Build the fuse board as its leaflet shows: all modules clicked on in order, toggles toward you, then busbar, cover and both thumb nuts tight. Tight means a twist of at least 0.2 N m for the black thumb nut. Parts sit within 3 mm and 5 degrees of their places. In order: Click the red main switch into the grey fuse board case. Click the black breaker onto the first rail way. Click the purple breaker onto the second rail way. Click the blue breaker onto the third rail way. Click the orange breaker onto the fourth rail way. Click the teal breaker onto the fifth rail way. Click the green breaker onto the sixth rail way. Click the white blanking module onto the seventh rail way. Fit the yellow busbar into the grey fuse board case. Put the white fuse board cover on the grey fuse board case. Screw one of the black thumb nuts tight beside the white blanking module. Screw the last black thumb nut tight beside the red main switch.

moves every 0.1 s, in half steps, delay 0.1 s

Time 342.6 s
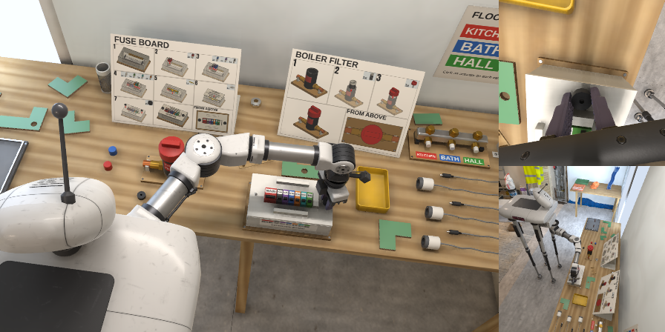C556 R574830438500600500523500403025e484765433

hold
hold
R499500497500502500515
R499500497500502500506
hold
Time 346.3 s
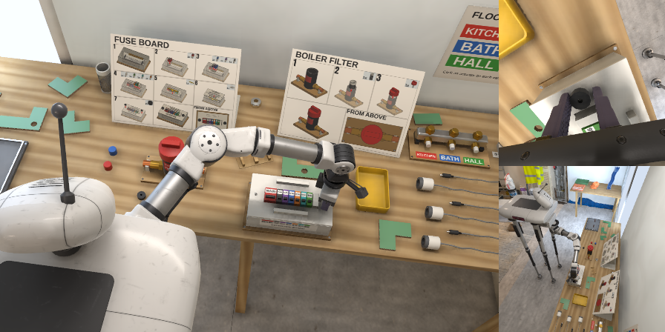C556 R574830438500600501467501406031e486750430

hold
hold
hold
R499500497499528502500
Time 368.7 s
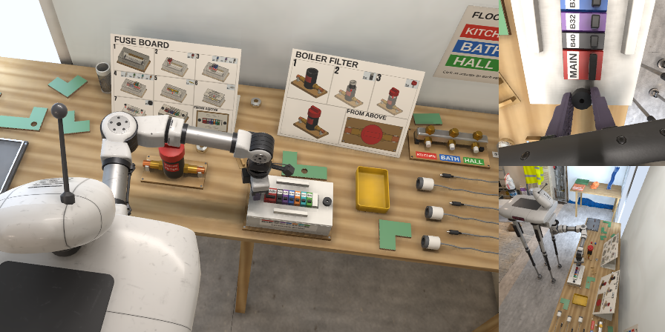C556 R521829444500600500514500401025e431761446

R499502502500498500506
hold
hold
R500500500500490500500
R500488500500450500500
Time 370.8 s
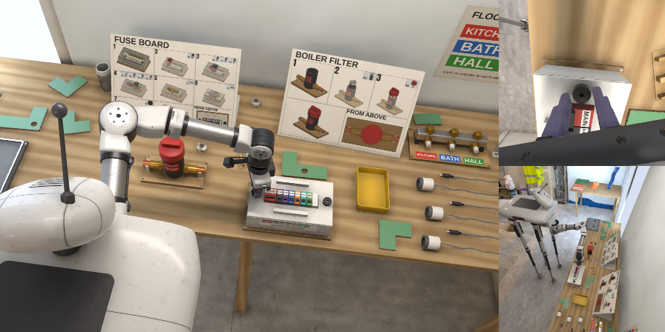C556 R521825444500600500468500595031e432749444

R499500502500376500500
R500500500500378500500
R500500500500378500500
R501500498500376500500e504488495
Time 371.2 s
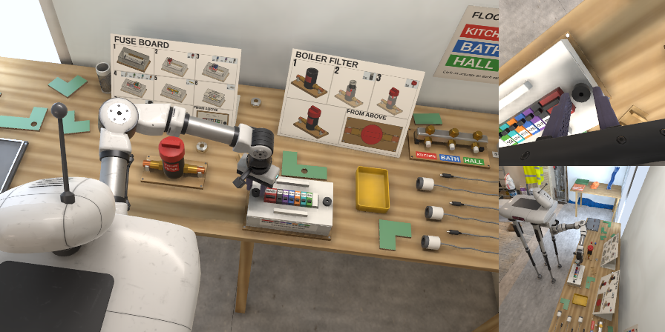C556 R521825444500600500406500535031e433744442

R501502498500376500500e499506502
R500506500500376500500
R499512502500376500500
R500518500500376500500
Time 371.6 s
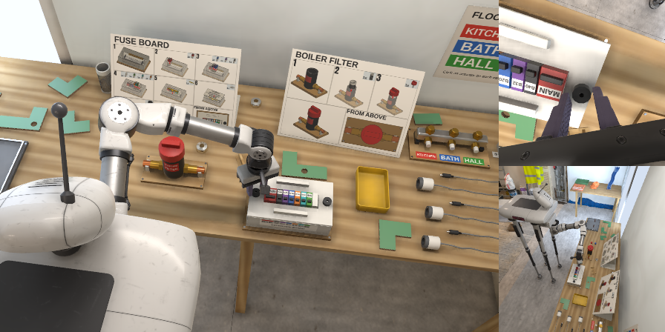C556 R521826444500600500414500449031e434743442

R501522498500386500469
R500516500500426500500
R500506500500470500500
hold
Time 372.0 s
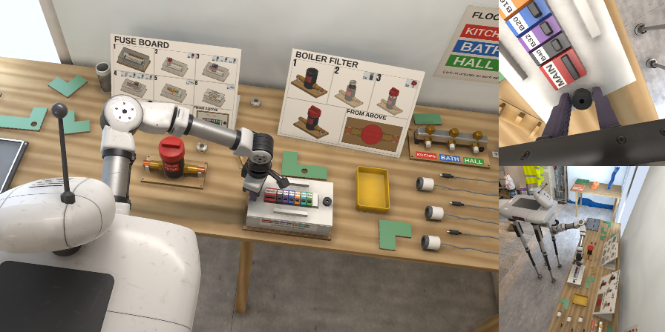C556 R521829444500600500463501407031e436739441

hold
hold
R500500500500510500500
R500500500500550500500
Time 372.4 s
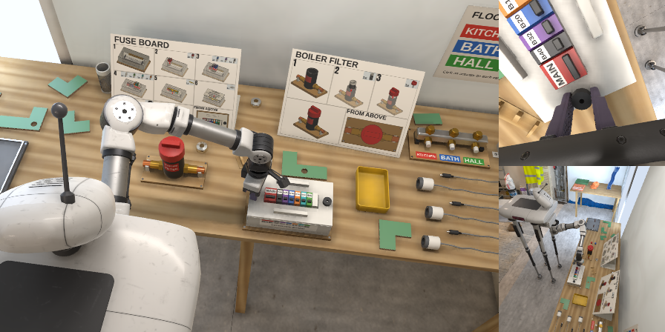C556 R521829444500600500463500407025e436739441

R500500500500594500500
R500500500500618500500
R500500500500622500500
R500500500500624500500
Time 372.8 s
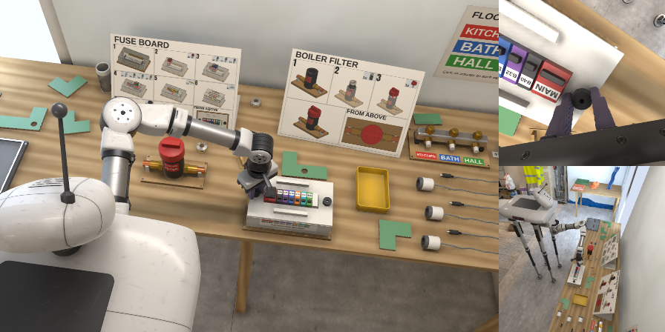C556 R521829444500600500414500450025e435743442

R500500500500624500500
R500500500500624500500
R500500500500622500500
R500500500500622500500
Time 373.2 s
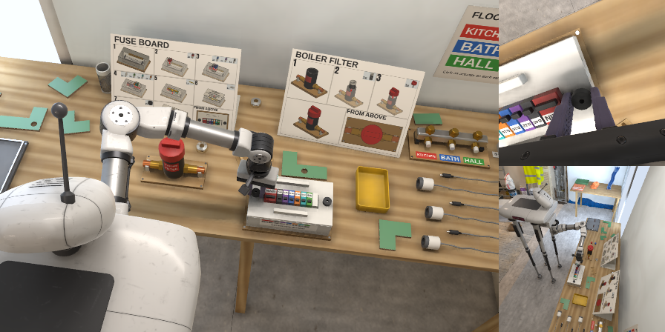C556 R521829444500600500406501535025e433748443

R500500500500624500500
R500500500500624500500
R500500500500624500500
R499500502500624500500
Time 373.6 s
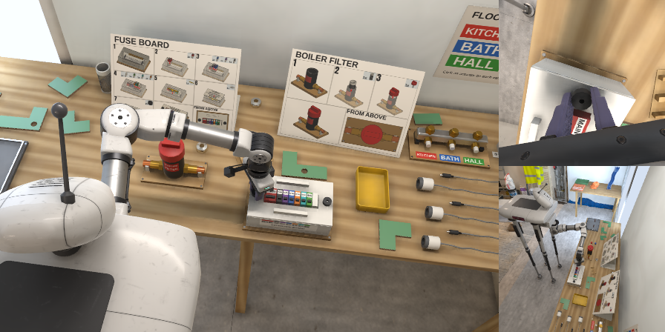C556 R521829444500600500468501595025e433752444

R499502502500624500500
R499500502500622500500
R499500502500622500500
R499500502500624500500
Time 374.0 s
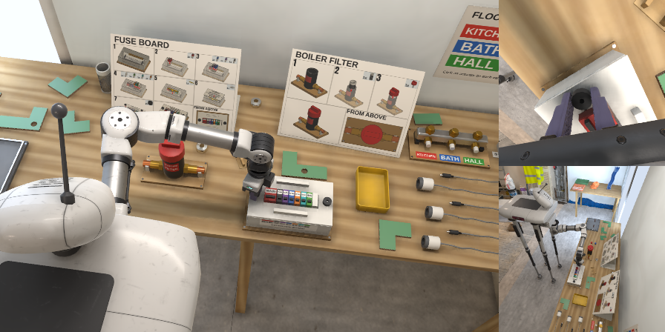C556 R521829444500600500552501585025e432755445

R499502502500624500500
R499502502500624500500
R501502503500622500500
R501502503500622500500
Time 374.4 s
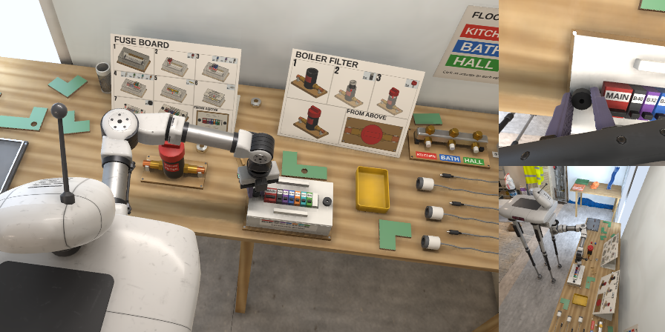C556 R521830444499600500599501513025e432758445

R501502503500624500500
R501502503500624500500
R501502503500624500500
R501502503500624500500
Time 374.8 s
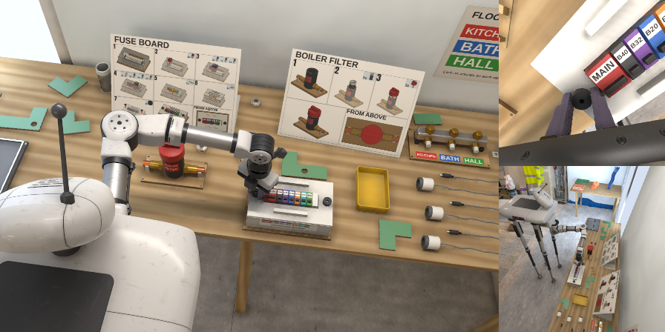C556 R521830444499600500573501432025e432760445

R501502503500616500500
R501502503500574500500
hold
R501502503500504500500
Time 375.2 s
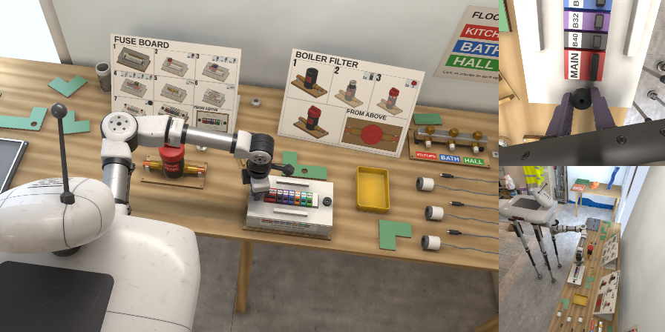C556 R521830444500600501516501401025e431761446

hold
R501502503500500500515
R501502503500500500506
hold
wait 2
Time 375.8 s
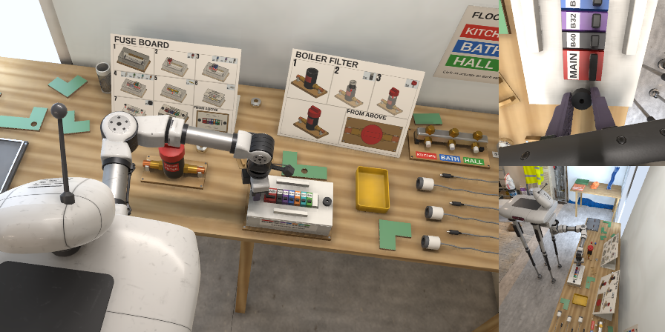C556 R521830444500600501515501401029e431761446

hold
R501498498500490500500
R501488498500450500500
R500478500500406500500
